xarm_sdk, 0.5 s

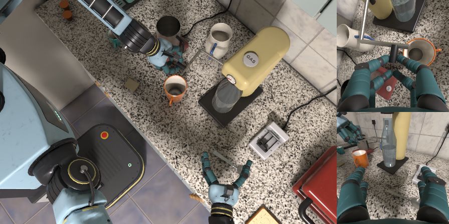R 401 -444 146, 76 57 -31, 60 -80 1, 112, tips 19 -66 131, 19 66 131, -19 66 131, -19 -66 131. L 511 -90 144, 41 -28 -87, -89 -34 -31, 12, tips 19 14 130, 19 -14 131, -19 -7 128, -19 7 128. Camera 220 -392 986, 18 21 -96, 74 -67 -1
right.set_servo_cartesian([400.6, -444.1, 146.4, 178.6, -72.2, 38.1])
right.set_gripper_position(850)
right.move_thumb(18.6, -66.0, 131.0)
right.move_index(18.6, 66.4, 131.0)
right.move_middle(-18.6, 65.6, 131.0)
right.move_ring(-18.6, -66.3, 131.1)
left.set_servo_cartesian([511.2, -89.6, 144.4, -160.5, -23.0, -77.1])
left.set_gripper_position(89)
left.move_thumb(18.7, 13.9, 130.5)
left.move_index(18.6, -13.9, 130.7)
left.move_middle(-18.6, -7.1, 128.1)
left.move_ring(-18.6, 7.2, 127.8)

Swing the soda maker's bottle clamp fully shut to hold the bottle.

right.set_servo_cartesian([397.4, -447.6, 146.4, 179.0, -72.2, 38.2])
right.set_gripper_position(846)
right.move_thumb(18.5, -65.2, 131.3)
right.move_index(18.6, 66.3, 131.1)
right.move_middle(-18.6, 66.0, 130.9)
right.move_ring(-18.6, -65.5, 131.4)
left.set_servo_cartesian([505.8, -94.6, 144.3, -161.3, -24.6, -75.3])
left.set_gripper_position(0)
left.move_thumb(18.7, 9.4, 129.0)
left.move_index(20.6, -5.0, 126.7)
left.move_middle(-18.6, -5.4, 126.8)
left.move_ring(-18.6, 5.8, 127.8)
